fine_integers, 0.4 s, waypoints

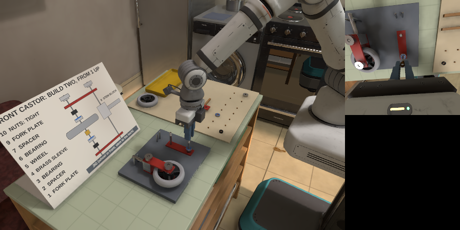R 426 426 901, 0 0 -100, 10 -100 0, 12. Camera 87 975 1453, 48 -65 -59, -81 -59 -1
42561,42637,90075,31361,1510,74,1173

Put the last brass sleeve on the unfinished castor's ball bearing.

42577,42356,89543,31359,1509,74,0
